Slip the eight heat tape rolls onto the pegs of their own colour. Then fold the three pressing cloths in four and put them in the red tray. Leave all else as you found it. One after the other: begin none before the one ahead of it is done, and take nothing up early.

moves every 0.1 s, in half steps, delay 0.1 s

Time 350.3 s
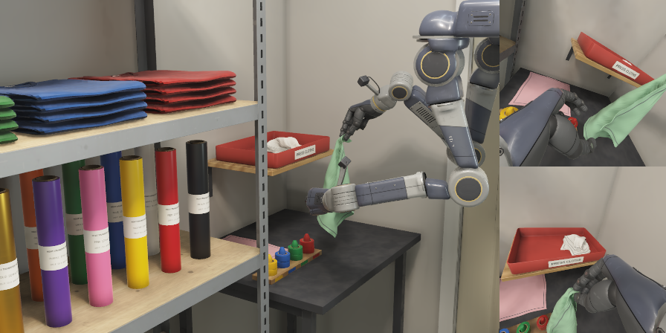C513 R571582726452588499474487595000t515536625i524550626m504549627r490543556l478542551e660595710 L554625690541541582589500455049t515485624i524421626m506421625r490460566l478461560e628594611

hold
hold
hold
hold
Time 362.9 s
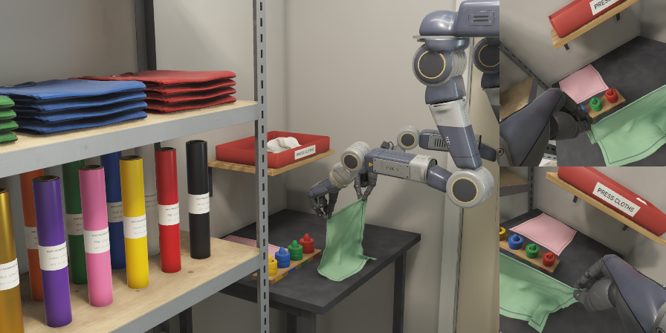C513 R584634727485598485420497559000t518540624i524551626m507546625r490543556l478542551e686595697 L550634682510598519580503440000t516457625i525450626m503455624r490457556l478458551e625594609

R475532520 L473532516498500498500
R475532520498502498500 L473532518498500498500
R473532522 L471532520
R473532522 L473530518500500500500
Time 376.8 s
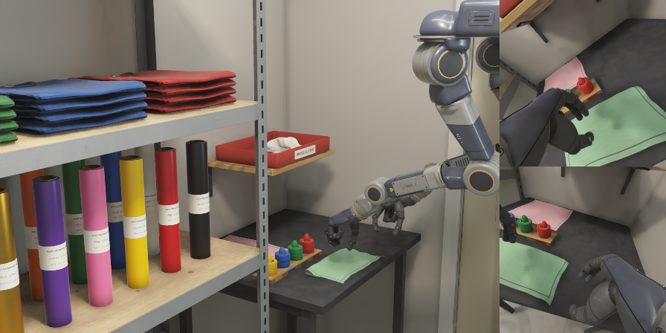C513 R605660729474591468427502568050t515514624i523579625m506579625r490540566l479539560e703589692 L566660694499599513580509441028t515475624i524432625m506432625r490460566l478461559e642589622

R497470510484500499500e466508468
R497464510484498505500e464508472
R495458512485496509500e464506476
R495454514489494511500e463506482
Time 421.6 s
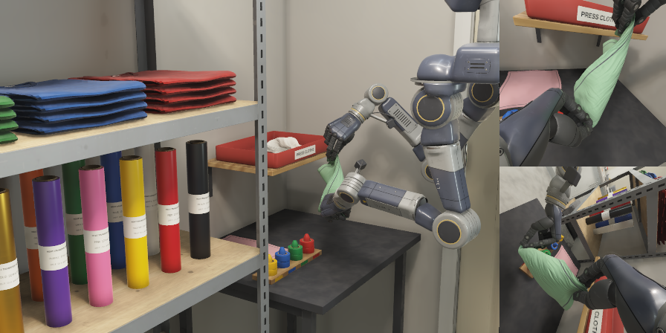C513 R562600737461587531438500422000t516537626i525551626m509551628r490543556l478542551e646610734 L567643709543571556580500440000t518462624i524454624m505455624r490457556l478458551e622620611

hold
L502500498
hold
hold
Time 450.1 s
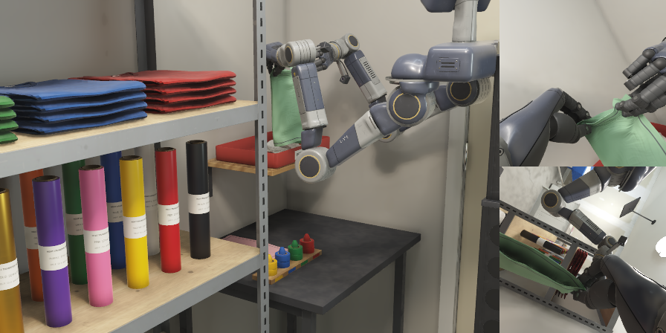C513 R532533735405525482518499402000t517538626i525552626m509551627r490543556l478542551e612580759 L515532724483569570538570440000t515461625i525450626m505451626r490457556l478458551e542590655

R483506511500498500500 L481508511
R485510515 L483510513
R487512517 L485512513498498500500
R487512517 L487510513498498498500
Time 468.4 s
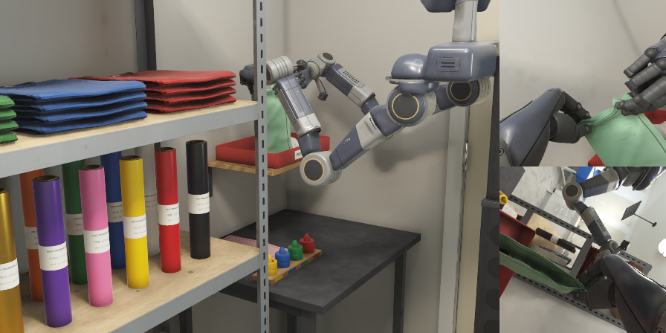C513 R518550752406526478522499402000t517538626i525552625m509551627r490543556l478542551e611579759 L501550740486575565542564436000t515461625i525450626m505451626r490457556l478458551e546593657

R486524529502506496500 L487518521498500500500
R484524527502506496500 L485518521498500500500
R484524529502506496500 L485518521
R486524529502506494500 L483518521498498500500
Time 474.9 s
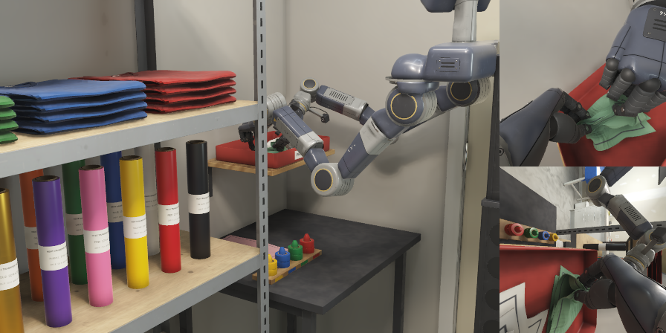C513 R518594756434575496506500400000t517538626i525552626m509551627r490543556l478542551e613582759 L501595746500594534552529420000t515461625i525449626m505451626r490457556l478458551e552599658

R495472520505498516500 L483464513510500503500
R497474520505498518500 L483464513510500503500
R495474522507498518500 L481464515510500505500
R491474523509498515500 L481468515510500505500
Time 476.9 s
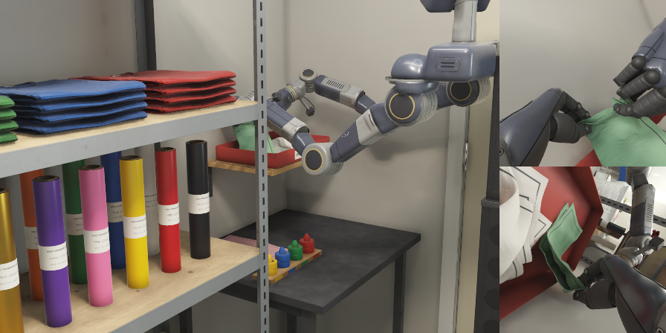C513 R502577779409540513496523403000t517538626i525552625m509551627r490543556l478542551e610572762 L484577768488577563543561434000t515461625i525449626m505451626r490457556l478458551e548588667

R508502496504498500500 L504500492500500500500
R512504493506494500500 L509504485498500498500
R515506489510492501500 L513506481494500496500
R517504485514490501500 L515508477492500496500
R517506485516488501500 L515508477492500496500
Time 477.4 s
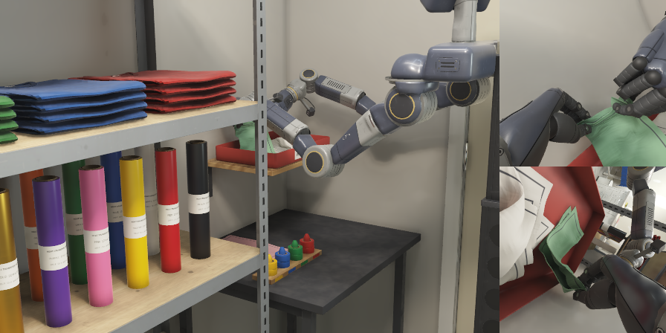C513 R504578777409539511501529404000t517538626i525552625m509551627r490543556l478542551e611574762 L486578766489579560544558432000t515461625i525449626m505451626r490457556l478458551e548590665

R517508485514488501500 L515510477492498495500
R519510485514488501500e510508505 L515506479492498495500
R521512485514488501500e512510507 L513504481490500497500e493498490
R521510483514488501500 L513504483490500497500
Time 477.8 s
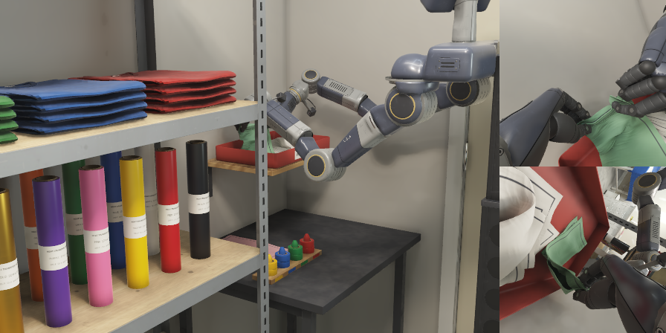C513 R506580773407537507509539408000t517538626i525552625m509551627r490543556l478542551e613577763 L490581762492583555547552429000t515461625i525449626m505451626r490457556l478458551e549592664

R519508481512490501500 L511502485492500496500
R517506485508492502500 L507502488494500496500
R515504489506494500500 L505500490
R510500493 L504498492
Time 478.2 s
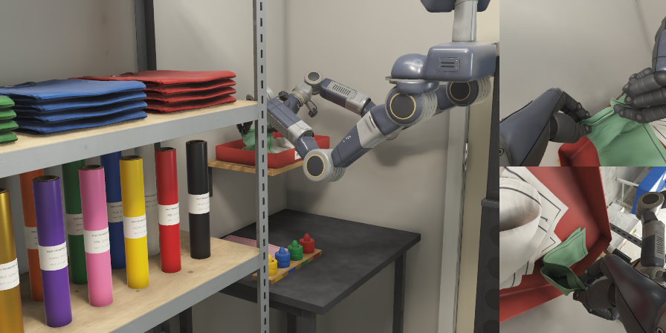C513 R509582770407536503515545412000t517538626i525552625m509551627r490543556l478542551e615580762 L492582760494586551548547426000t515461625i525449626m505451626r490457556l478458551e548592663

hold
hold
L500498496
L500498496498498500500
R506502496502498500500 L504500492
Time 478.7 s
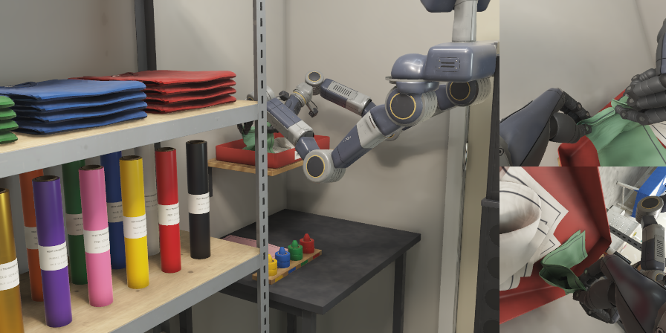C513 R510582769407536502516546413000t517538626i525552625m509551627r490543556l478542551e615580762 L492582759494586551548547426000t515461625i525449626m505451626r490457556l478458551e548592663

R509506489504496500500 L507502488496500498500
R515508485506494500500 L511506483494500498500
R517510483506494498500 L515506479494500498500
R519510483508492498500 L517512477494500496500
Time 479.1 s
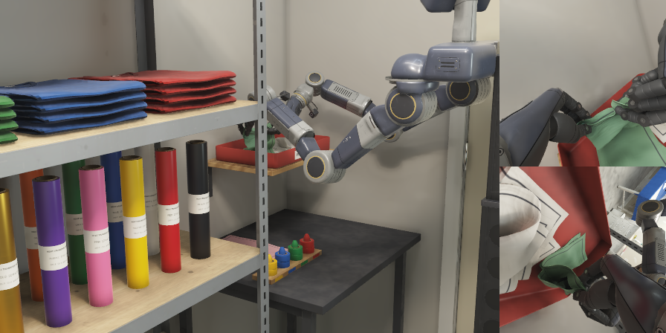C513 R511584767407536500519549415000t517538626i525552625m509551627r490543556l478542551e616582762 L494584757495588548549544425000t515461625i525449626m505451626r490457556l478458551e549594662

R519510483508492498500 L515510477492498496500
R519514481506494496500 L515512477492498496500
R519516481505494492500 L515512479494500496500
R517514483505494492500 L513512479494500496500
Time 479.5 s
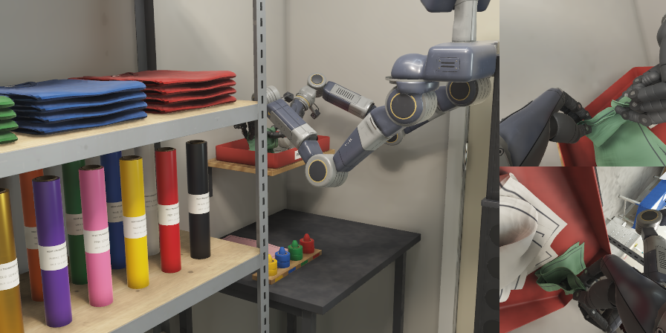C513 R515587763408539497525552418000t517538626i525552625m509551627r490543556l478542551e617584762 L497587753497590543551539423000t515461625i525449626m505451626r490457556l478458551e550596660

R513512485504496494500 L509512481494500496500
R513510487502496494500 L507508486
R511506491502498496500 L505504488496500498500
R508502496502498498500
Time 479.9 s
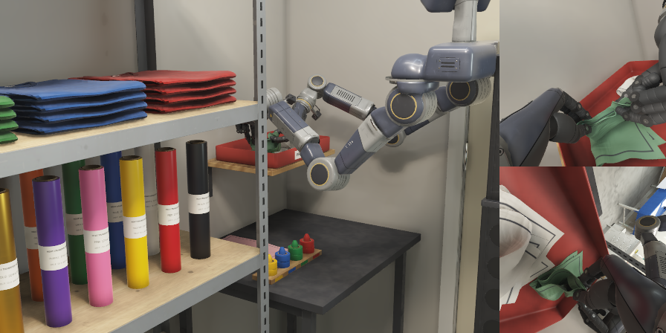C513 R517590760410543494530552420000t517538626i525551625m509551627r490543556l478542551e618585761 L499589750499592540551535422000t515461625i525449626m505451626r490457556l478458551e551597659

L502498494
hold
hold
hold
R502492502500502500500 L498492498
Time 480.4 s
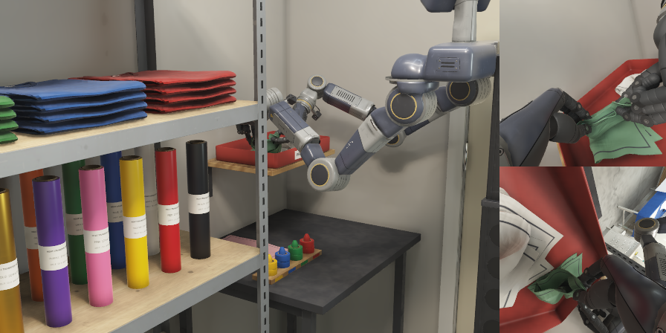C513 R517590760410543494531552421000t517538626i525551625m509551627r490543556l478542551e618585761 L499590749499592539551534421000t515461625i525449626m505451626r490457556l478458551e551597659

R498482506498504502500 L494486500502500502500
R495474510496506504500 L492478506504500504500
R493470514494508506500 L491470509504500504500
R493468516492508506500 L489468509504500504500
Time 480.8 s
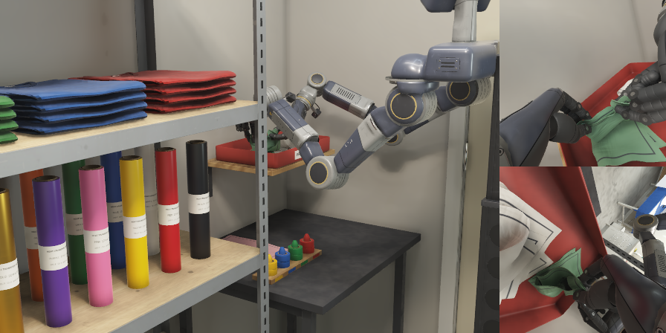C513 R515586762409541496526551418000t517538626i525551625m509551627r490543556l478542551e617583762 L498586751498591541551536422000t515461625i525449626m505451626r490457556l478458551e550595660

R493468516492508506500 L489468511506500504500
R491474517494508504500 L487470511506500506500
R489480519492510502500 L487474513508500505500
R487484521492512500500 L487480515510500505500
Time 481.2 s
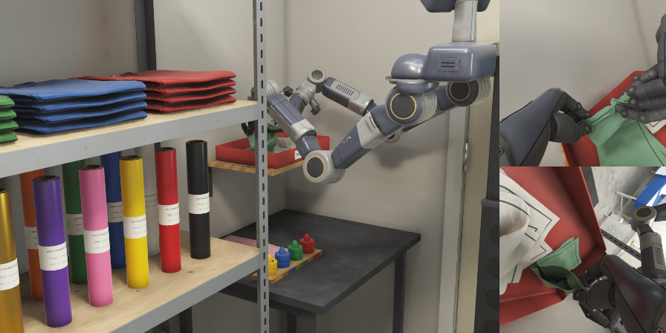C513 R513580766407537499520547414000t517538626i525552625m509551627r490543556l478542551e615580762 L495580755495589545549542424000t515461625i525449626m505451626r490457556l478458551e548592662

R485486521492512500500 L487486515510500505500
R485488521492512500500 L485486515510500505500
R485488521492512500500 L485486515510500505500
R487490519494510498500 L485488515510500507500
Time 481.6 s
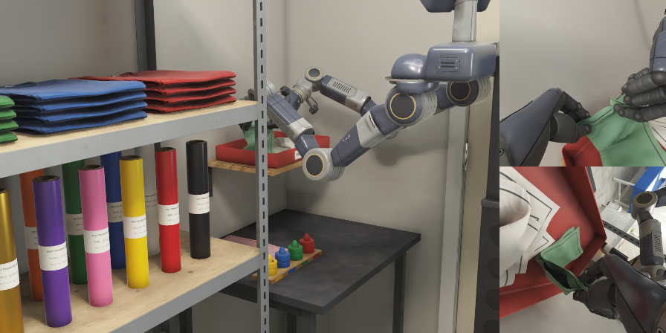C513 R509578770407537504513541410000t517538626i525551625m509551627r490543556l478542551e613577762 L492578759493585552548549427000t515461625i525449626m505451626r490457556l478458551e548591664

R489494519494510498500 L485492515510500507500
R489500521492512498500 L483496515510500505500
R489504521492512498500 L481500517510500505500
R489502521492512498500 L481504519510500505500
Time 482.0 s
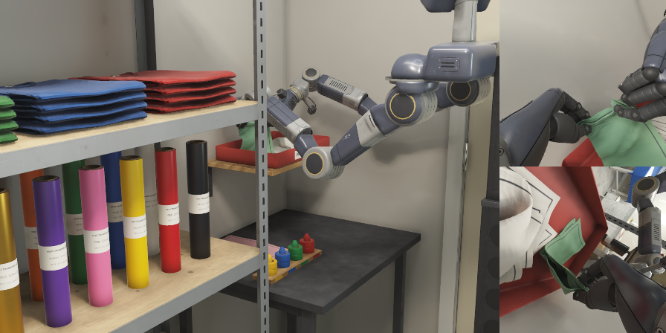C513 R505579775408539508506536407000t517538626i525552625m509551627r490543556l478542551e611575762 L488578764490581558545555430000t515461625i525449626m505451626r490457556l478458551e548590665

R489502519494512496500 L483506519510500505500
R491512515496510496500 L487512513510500507500
R495522510500508496500 L488520507508500507500
R500526504504504494500 L494528502504498506500
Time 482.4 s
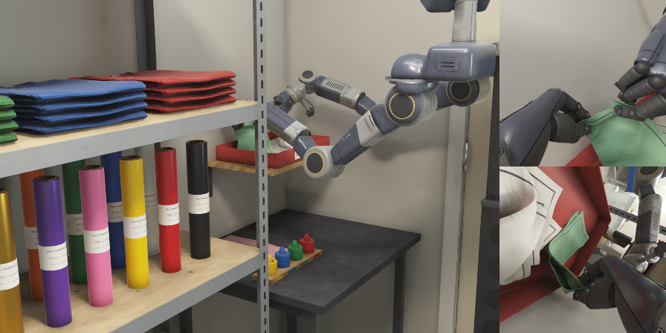C513 R503582778410541513501532405000t517538626i525552625m509551627r490543556l478542551e610573762 L485581768487577563543562434000t515461625i525449626m505451626r490457556l478458551e549591665

R506526496506498494500 L502526496
R511518491508494498500 L509516485498498500500
R517508487508492502500 L513506479494500496500
R519502487508490502500 L515500477492500495500
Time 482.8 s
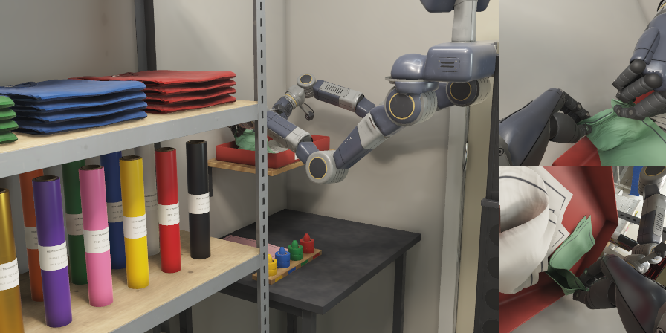C513 R504586777410542512505536407000t517538626i525552625m509551627r490543556l478542551e611575761 L486585766487578562543561433000t515461625i525449626m505451626r490457556l478458551e551594664

R519500485508490502500 L515498477490500495500
R519502485508490502500 L513500477490500495500
R517504487508490500500 L513502479490498495500
R517504485510490499500 L515502477490498495500
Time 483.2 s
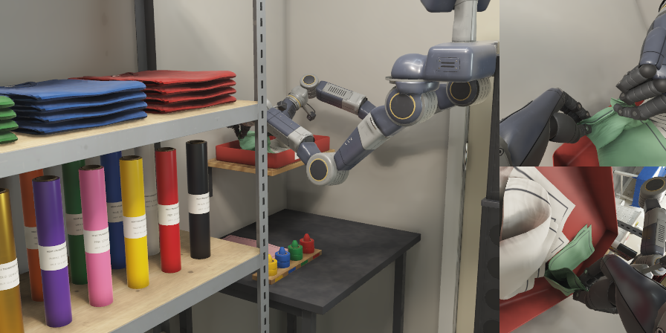C513 R507587773409541507512542410000t517538626i525552625m509551627r490543556l478542551e612577761 L490586762490582556546554429000t515461625i525449626m505451626r490457556l478458551e551595663

R519504483510490499500 L514502475490500495500
R523506479508490498500 L514502475490500495500
R523508477508490498500e510508505 L516502475490498495500
R523508477508490498500 L516504475490498495500
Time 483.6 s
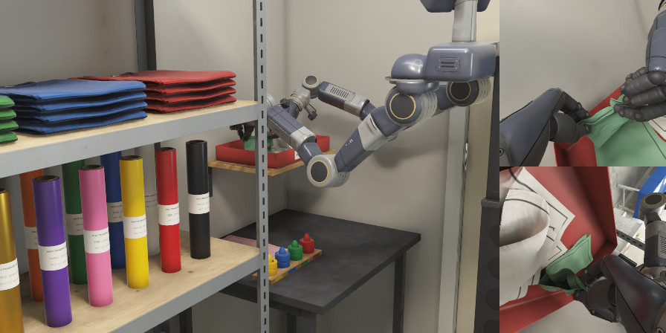C513 R510588769409541502519547414000t517538626i525552625m509551627r490543556l478542551e614580762 L493588758493587549548546426000t515461625i525449626m505451626r490457556l478458551e551596662

R525508478508490498500 L515506477490500495500
R525508476508490496500 L514506475490500495500
R523508477506490494500 L516506473492500495500
R521506477505492492500 L514504475492500495500
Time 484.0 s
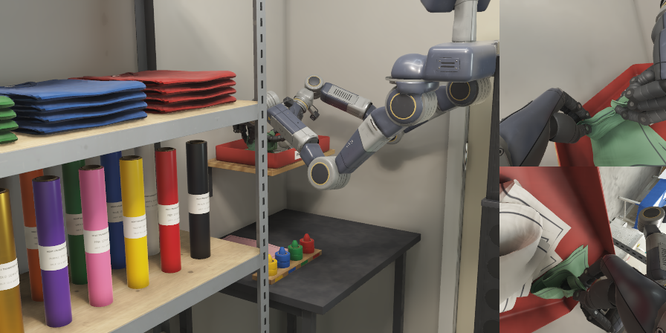C513 R514590763410544497527550418000t517538626i525551625m509551627r490543556l478542551e616583762 L497590753496590544550539423000t515461625i525449626m505451626r490457556l478458551e552597660

R519504479505494492500 L513504477492500496500
R515504485504494494500 L509504481494500496500
R511502491502496496500 L507502486
R510500495 L503500490498500498500
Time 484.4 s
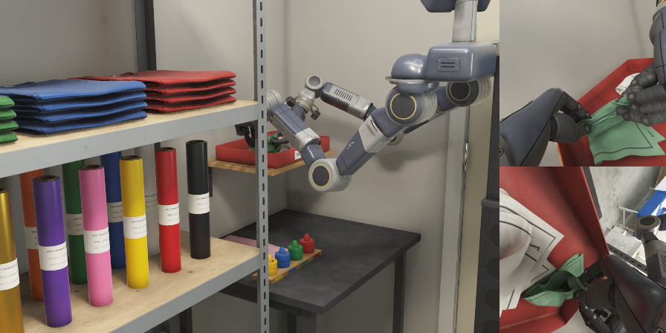C513 R517591760412547494533551421000t517538626i525551625m509551627r490543556l478542551e616583761 L499591750499592540551535421000t515461625i525449626m505451626r490457556l478458551e552598659

hold
R504500500500500498500
hold
hold
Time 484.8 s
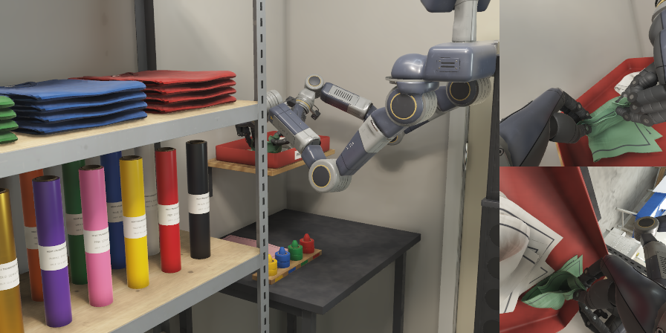C513 R517592759413548494534551421000t517538626i525551625m509551627r490543556l478542551e616583761 L499591749500592539551534421000t515461625i525449626m505451626r490457556l478458551e552598659

R508500498502500498500 L502502494498500500500
R510502493504500496500 L503506490494500500500
R511504489504500494500 L507510488492498498500
R513506485504500492500 L507514486492498498500
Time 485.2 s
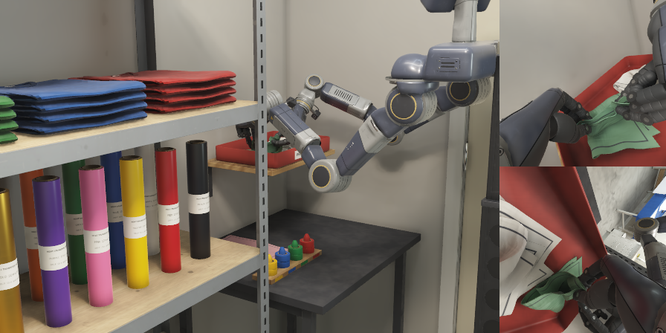C513 R518593758414550494535551421000t517538626i525551625m509551627r490543556l478542551e616583761 L500593748500593536552531420000t515461625i525449626m505451626r490457556l478458551e552598659

R513508485504500492500 L509514485490498499500
R513506485504498492500 L509514485490498497500
R511504489504498494500 L507510488492500498500
R510502493 L505508490
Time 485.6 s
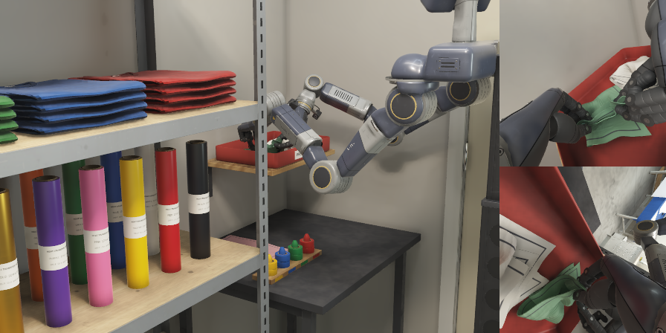C513 R520594755417555494539551423000t517538626i525551625m509551627r490543556l478542551e616583761 L502596746501595530553525419000t515461625i525449626m505451626r490457556l478458551e552599658

R508500496502500498500 L502502494498500500500
hold
R504498500 L500498496
hold
Rm496486492 Lt502474490m500512493
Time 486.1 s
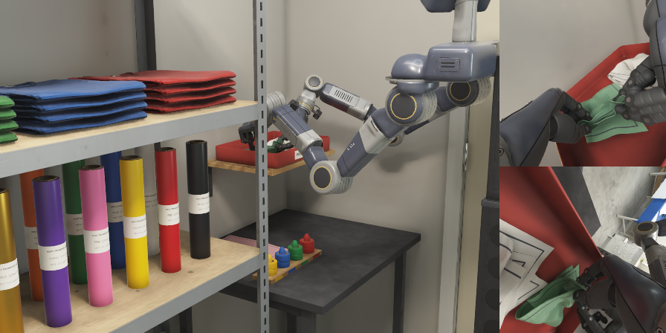C513 R520595755417556494539551423000t517538626i525551625m509551627r490543556l478542551e616584761 L502597746502596529553524419000t515461625i525449626m505451626r490457556l478458551e553599658

Rt500519492i497495497m497492494r500499502l501499501 Lt501483493i497505497m500505495r500501502l500501501
Rt498503497i499505500m498504497r500499504l501498505 Lt500498497i499493500m502493498r500501504l500501503
Rt498492498i500514500m500514499r501497507l501498507 Lt500510499i499486501m502484500r500503507l501503506
Rt499489499i500512500m499514500r500498507l500499503 Lt499513500i499488500m501485500r500502507l501502507
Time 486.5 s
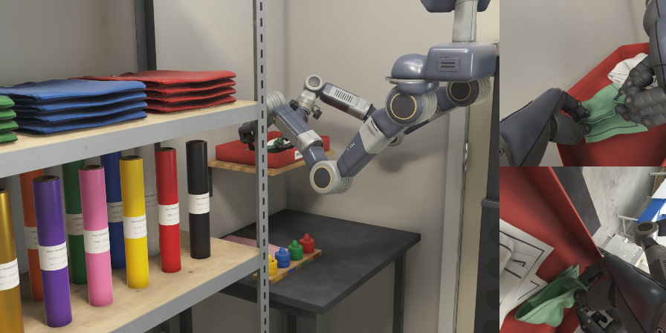C513 R520595755417556495539551423004t516538624i524558625m507556625r490541561l479540556e616584761 L502597745501596529553524419004t516462624i524442626m506443625r490459560l478460554e552599658

Rt499489500i500509500m499511500l500500502 Lr500501505
Rt500495501i500503500m499503500r500500502l500500502 Lt500504500m500497500
Rt500499500r500501502l500500502 Lr500500502
Ri500499500 Li500501500r500500501
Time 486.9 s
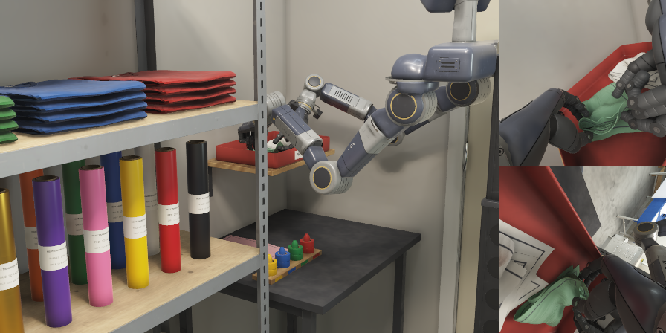C513 R520595755417556495539551423023t515528624i524566625m506566625r490540566l478540559e616584761 L502597745501596529553524419023t515472624i524434626m506434625r490460566l479461559e552599658

Rt500501500r500500501l500499501 Li500501500
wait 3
R508490502l501500500 L502490496
R512480505 L502478492
R517470509 L501464488
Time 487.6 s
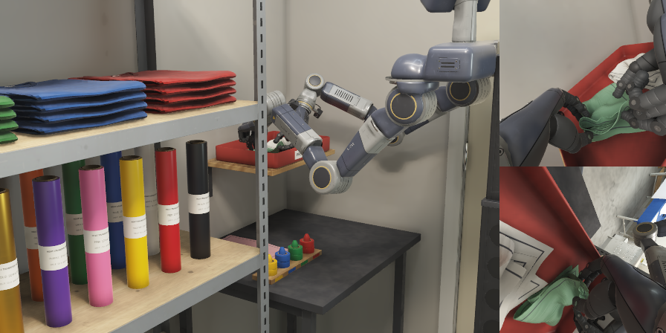C513 R521593756417556495539551423022t515528624i524565625m506566625r490540566l479539560e616583761 L502595745501596529553524419022t515472624i524435626m506434625r490460566l479461559e552598658

R521462509 L501454486
R520458507 L501452484
R520458505 L503452486
R520458505 L501452488
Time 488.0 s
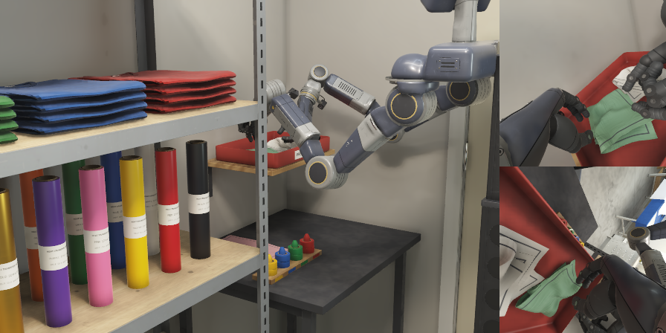C513 R525585757417556495539551423022t515528624i524565625m506566625r490540566l479539560e617581764 L501585742501596529553524419022t515472624i524435626m506434625r490460566l479461559e549595659

R518460505 L499454488
R518464503 L501458488
R516468499 L503462488
R514474499 L503470490
